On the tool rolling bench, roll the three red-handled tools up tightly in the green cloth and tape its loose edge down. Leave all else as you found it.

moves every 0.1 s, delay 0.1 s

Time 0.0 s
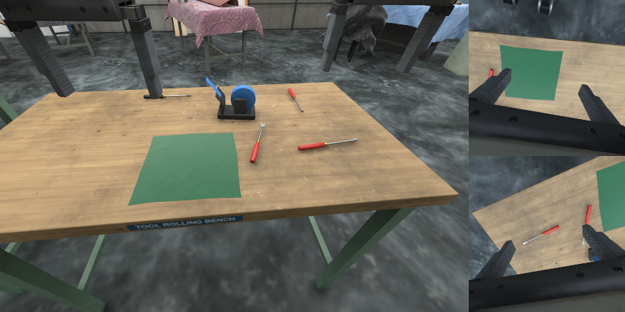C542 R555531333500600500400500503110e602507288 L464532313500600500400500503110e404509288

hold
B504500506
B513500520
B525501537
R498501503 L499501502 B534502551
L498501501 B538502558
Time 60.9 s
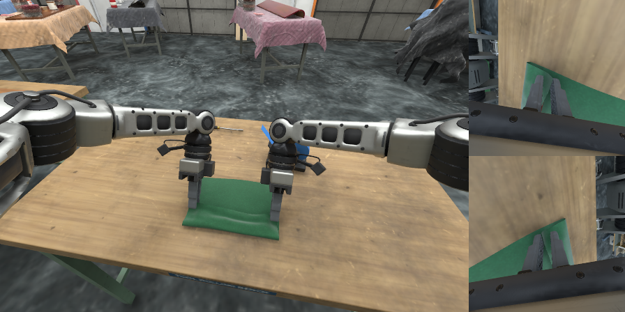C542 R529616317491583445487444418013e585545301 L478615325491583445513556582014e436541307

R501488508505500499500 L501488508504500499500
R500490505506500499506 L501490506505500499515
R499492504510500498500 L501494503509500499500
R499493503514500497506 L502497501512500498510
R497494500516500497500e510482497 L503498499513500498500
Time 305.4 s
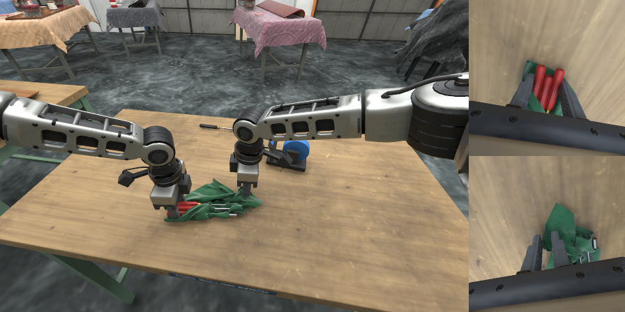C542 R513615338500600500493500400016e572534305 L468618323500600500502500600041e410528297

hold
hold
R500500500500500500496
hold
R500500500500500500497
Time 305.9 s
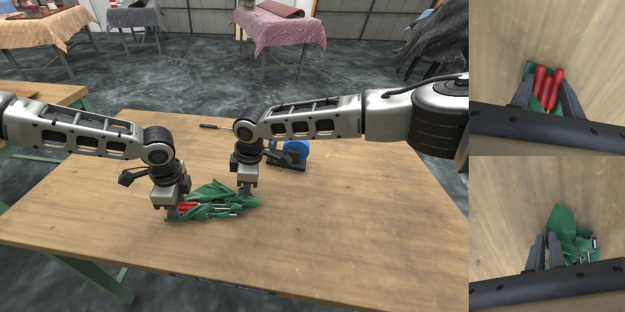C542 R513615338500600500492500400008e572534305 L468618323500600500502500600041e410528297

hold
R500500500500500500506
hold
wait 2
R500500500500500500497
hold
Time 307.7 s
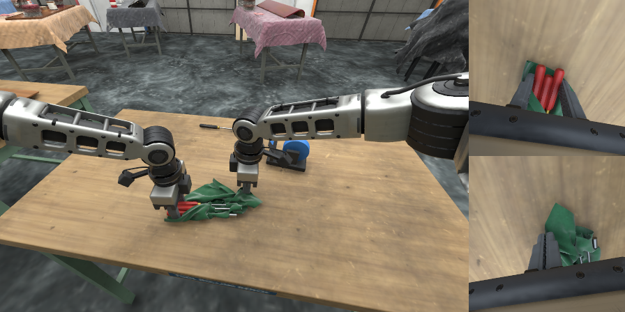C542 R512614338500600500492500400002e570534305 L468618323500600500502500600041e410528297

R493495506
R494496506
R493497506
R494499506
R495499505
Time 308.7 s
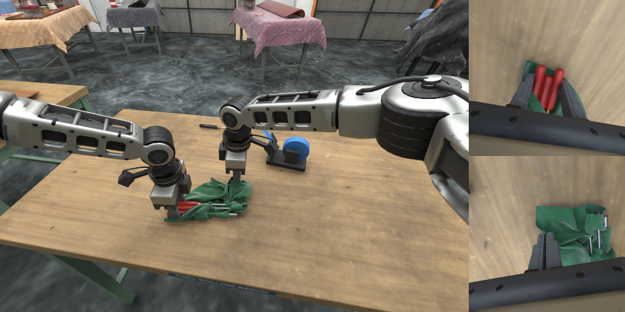C542 R505612345500600500492500400002e562536306 L468618324500600500502500600041e410528297

R497500505
R498500503
hold
hold
hold
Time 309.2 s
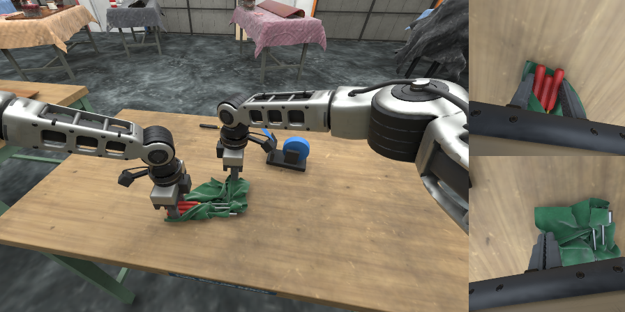C542 R504612346500600500492500400002e560536306 L468618324500600500502500600041e410528297

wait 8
R499500501501500500497 L500500499
R499500502 L500500498
R499499502500500500500 L500500497
R499499502
R499500502 L500499498
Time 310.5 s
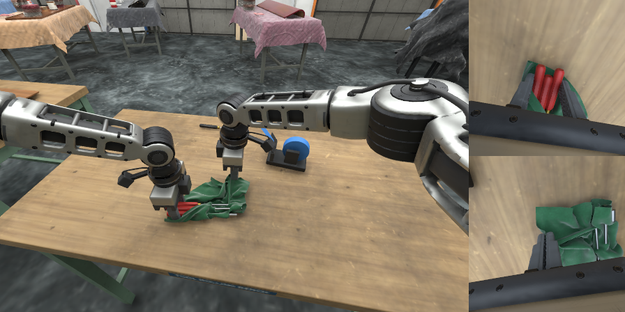C542 R504611347500600500492500400002e559536306 L468618323500600500502500600041e410528297

R499500502 L500500498
R499499502 L500500498
R499499502 L500500497
L500499497
R499499501 L500499497
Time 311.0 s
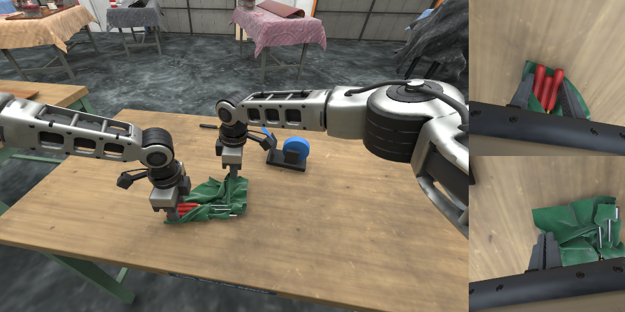C542 R503611348500600500493500400002e558537306 L468618322500600500501500600041e409528297

hold
hold
R500500501
hold
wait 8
L500500498
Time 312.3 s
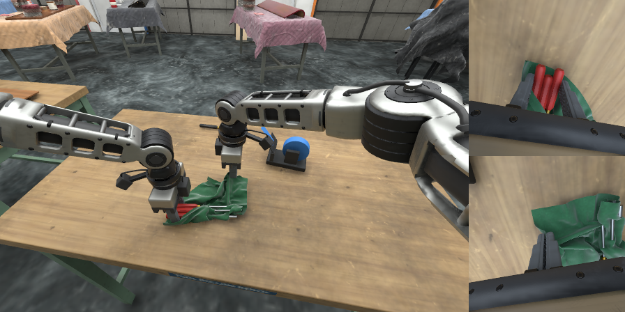C542 R503611348500600500492500400002e558537306 L468618321500600500502500600041e409528297

L500499497
L500499496
L500500496
L499500496
L499500496
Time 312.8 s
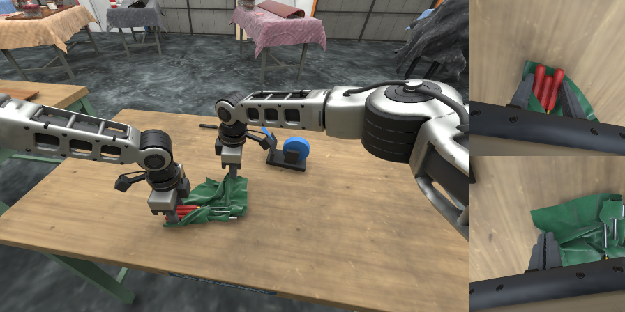C542 R503611348500600500492500400002e558537306 L468617319500600500502500600041e409528296

L500500497
L500500497
L500500496
L500500496e500496500
L500500496
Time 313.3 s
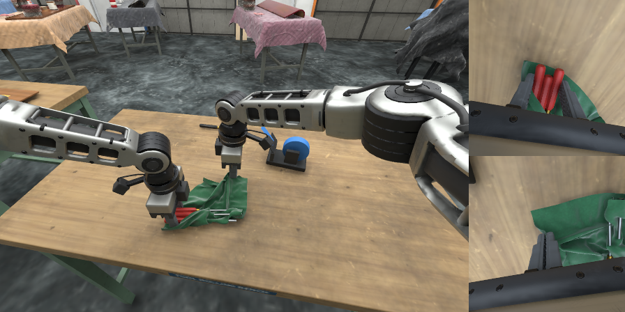C542 R503611348500600500492500400002e558537306 L468618318500600500501500600041e408527296

L501500495
L500500496
hold
L500499499
hold
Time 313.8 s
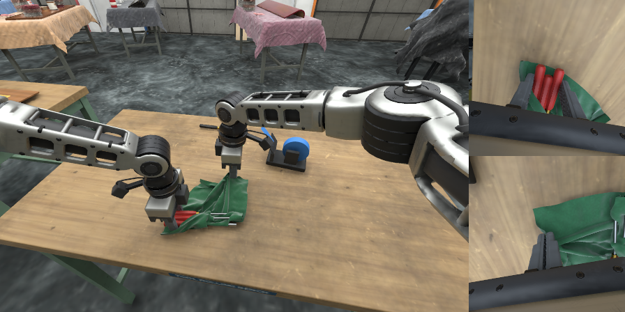C542 R503611348500600500492500400002e558537306 L468618316500600500502500600041e408527296

hold
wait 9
R499501501 L500500499
R498501502 L500500498
R498501502 L500500497
R498501502 L500500497
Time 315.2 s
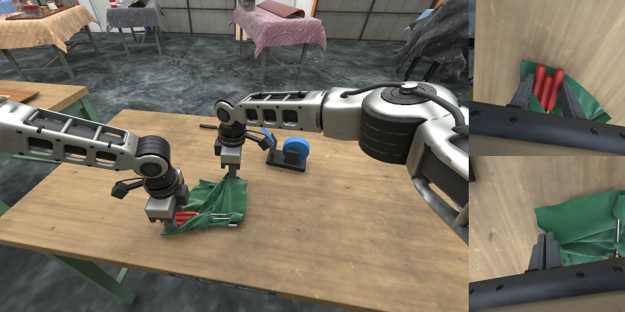C542 R503612349500600500492500400002e557537306 L468618316500600500502500600041e408527296

R498501503 L500500497
R498501503 L499500497
R499501503 L499500497
R499501504 L500500497
R498501504 L500500497
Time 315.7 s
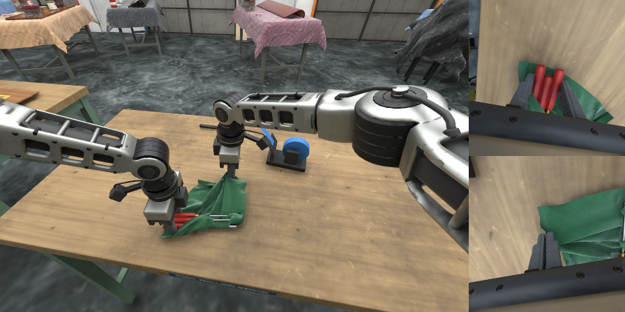C542 R502613350500600500493500400002e555539305 L468618314500600500501500600041e407527296

R498501504 L500500496
R498501504 L500500495
R498501504 L500499495
R498500505 L500499496
R498501504 L500500497
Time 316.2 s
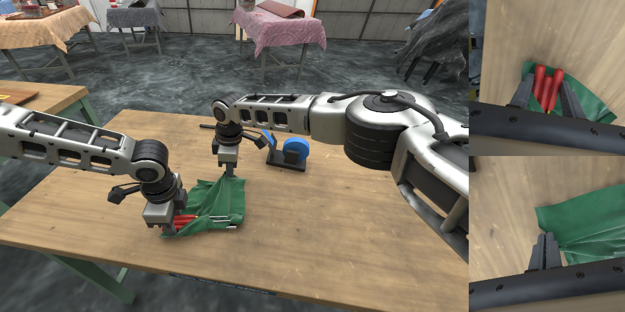C542 R501613352500600500493500400002e552540305 L467618313500600500501500600041e407527295

R498501504 L501500496
R498501502 L501499497
hold
hold
hold
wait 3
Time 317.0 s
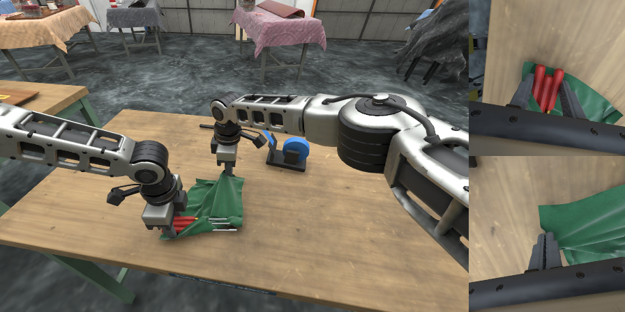C542 R500614353500600500492500400002e551540305 L468618312500600500502500600041e407527295

hold
hold
hold
hold
hold
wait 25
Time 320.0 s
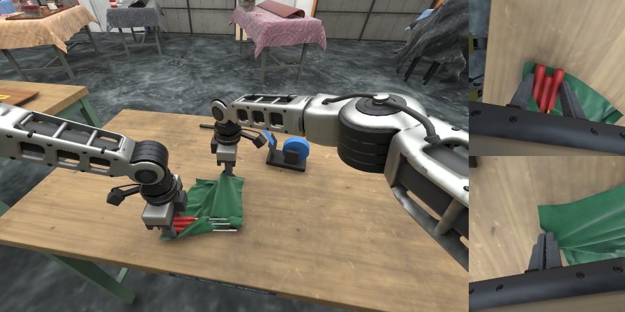C542 R500614353500600500492500400002e551540305 L468618312500600500502500600041e407527295

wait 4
R500500501501500500500 L500500498
R501501502502500500500 L499500497
R501501503503500500500 L499500497
R501500503503501500500 L500500497
R502500503503501500500 L500500496
R502500503503500500500 L500500496
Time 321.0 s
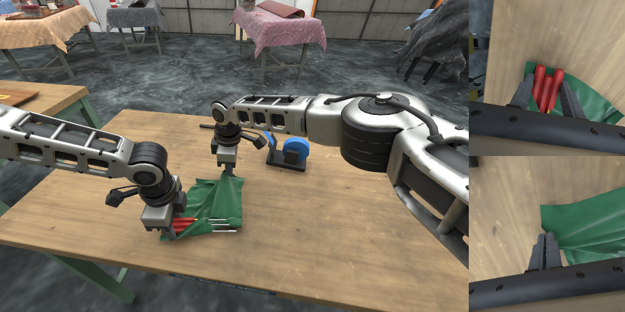C542 R500614353500600503492503400002e552540305 L468618311500600500501500600041e406527295

R501500504503500500500e500495501 L500500496
R502500505503500499500 L500500495
R502500504503500499500 L500500495
R501500504503500500500 L500500495
R502499505504501500500 L500500495
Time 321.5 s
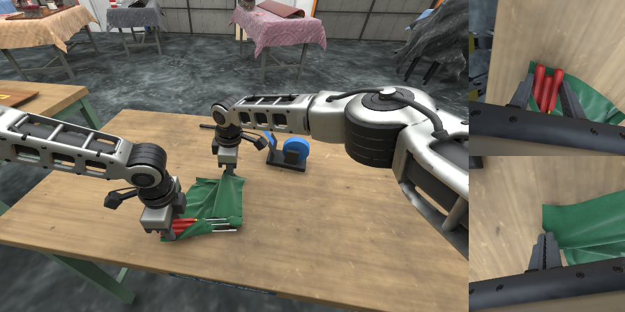C542 R501614354501600507493507401002e553538305 L468617310500600501500499600042e406527294

R502499505504501500500 L500500494
R502500505
R502500505503500500500 L500501495
R502500505504501499500 L500501494
R502500504504501499500
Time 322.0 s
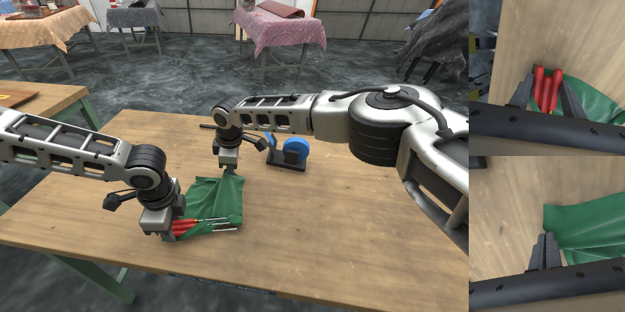C542 R501614355501599511493511401002e554538305 L468617309500600501500499600043e406527294

R501500503 L500500496
hold
hold
hold
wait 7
R501500501500500500500 L501500500
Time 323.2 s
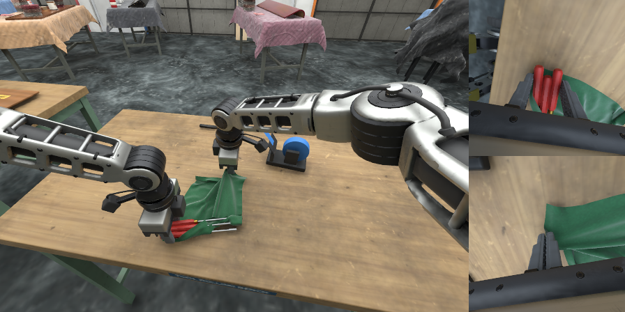C542 R501615356501599513492513401002e554537305 L467617309500600501500499600043e406527294

R502500499 L501500503
R503500498499500500500 L501500504
R503501498 L501500504
R504501497499500500500 L501500503
R505501497499500500500 L500500502
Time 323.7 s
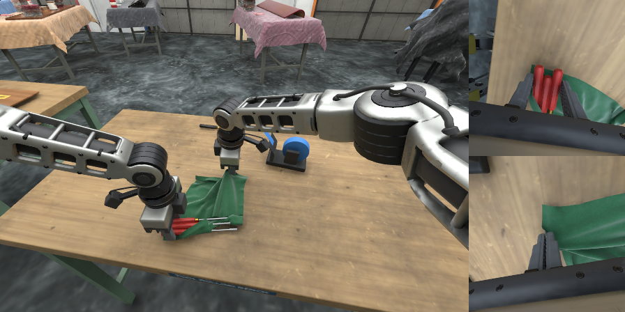C542 R503615355501599512493512401002e556537305 L468617311500600500502500600042e407527295

R506501498498501501500 L500500502
R507501498 L500500502500501500500
R509502498499500500500 L500499501
R510502498499500500500 L500498501500501500500
R508502499498500500500
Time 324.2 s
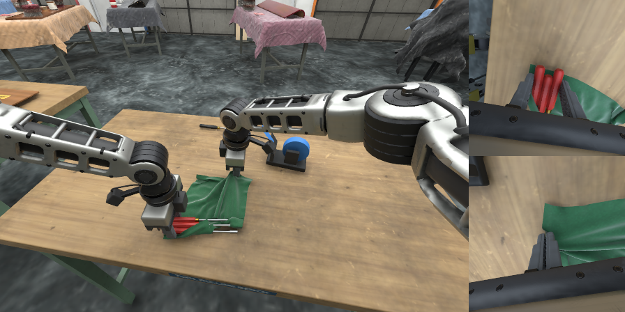C542 R507615354500600509492509401002e560537306 L468617311500600500502500600042e407527295

R506501499498500500514 L500498501500502500500
R503501499499500500507 L500497502
R501500500500500500512 L500496503500502500500
L500495505500502500500
R500498500 L500494506
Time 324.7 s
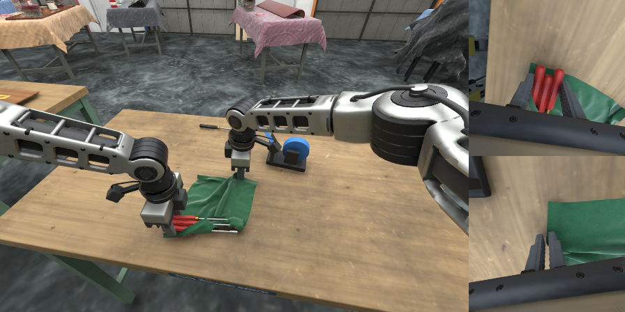C542 R509616353500600507492507401016e562538306 L468616313500600500506500600041e407526295

R500493501499500500500 L500493508500502500500
R501487501498500500500 L501493509e502494501
R502483500498500500500 L501494509500502500500e502494501
R504481499498500500497 L501496508e502497501
R506482495498500500500 L501498507e502499501
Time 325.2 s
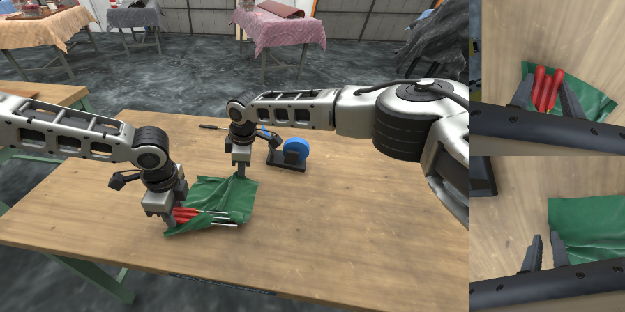C542 R510610353500600505492505400016e563534306 L468612317500600500509500600041e408524295

R508485491498500500495 L501498508
R511486485498500500500 L500498508500501500500
R514488479498500500500e523484497 L500498508
R514491477 L501499507
R511494478498500501497 L502499508
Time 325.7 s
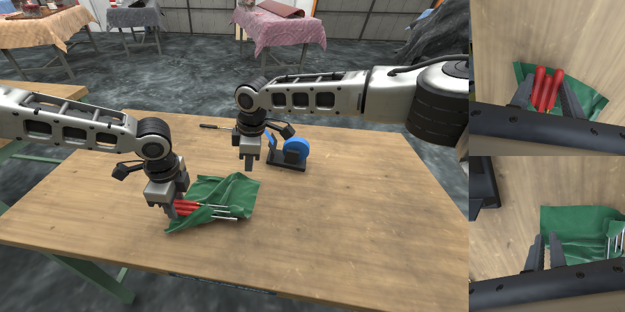C542 R516602346500600501492502400010e574528304 L468612321500600500510500600041e409524296

R507498479497500500500 L501499509
R505499481497500500500 L500499509500501499500
R503500482497500500500 L500500509
R502500482497500500497 L500499509
R501500481497500500500 L501499505
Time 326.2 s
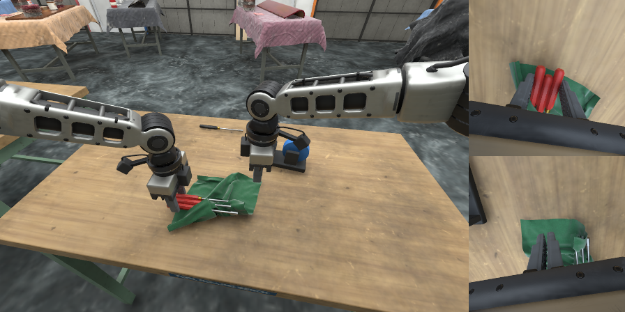C542 R519601335500600497492497400000e581526303 L468612326501600499511500599041e410525297

R501499480497500501500
R499499479497500501500e505496498 L500500500
R497500481497500500500
R498501488
hold
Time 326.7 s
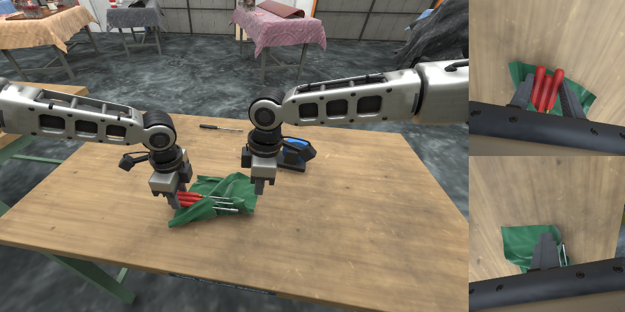C542 R519601324499600492492492401000e583525302 L469611327501600500511500599041e411525297

hold
hold
hold
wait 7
R499500499 L501500504
R497500497 L502501508
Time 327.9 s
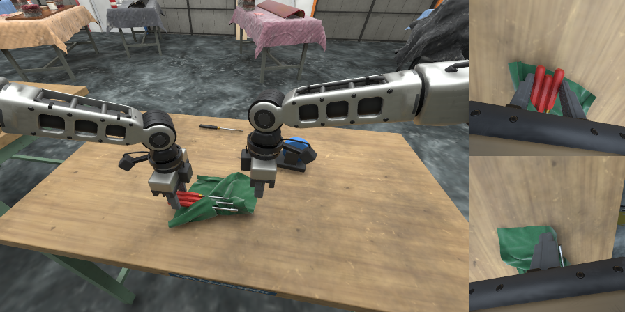C542 R519601324499600492492492401000e583525302 L469611327500600500511500599041e411525298

R496500496501500500500 L502501509
R497500496502499500500 L502501509
R498500496 L502502509
R498500497501500500500 L502503508
R497500497 L501502509
